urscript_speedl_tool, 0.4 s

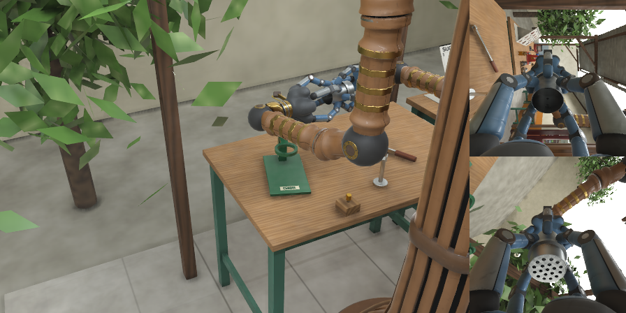R 323 704 1491, -86 0 -51, 0 -100 0, 54, tips 0 -38 178, 37 -1 179, 0 36 179, -37 -1 178. L 294 705 1474, 85 0 52, -37 -71 61, 55, tips 0 37 179, 38 0 179, 0 -38 180, -38 0 179. Base. Camera 1854, -2 54 84, 100 4 0

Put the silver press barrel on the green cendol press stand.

speedl(in_tool([-0.001, -0.002, 0.001, 0.00, 0.00, 0.00]), a=5) # right
rq_move(172) # right
set_thumb([-0.003, -0.034, 0.008]) # right
set_index([0.043, -0.003, 0.011]) # right
set_middle([0.000, 0.039, 0.008]) # right
set_ring([-0.037, -0.002, 0.008]) # right
speedl(in_tool([0.000, 0.000, 0.000, 0.00, 0.00, 0.00]), a=5) # left
rq_move(204) # left
set_thumb([0.000, -0.005, -0.002]) # left
set_index([-0.011, 0.000, -0.005]) # left
set_middle([0.000, 0.007, -0.004]) # left
set_ring([0.010, 0.000, -0.005]) # left
set_base([0.000, 0.000, 0.000])
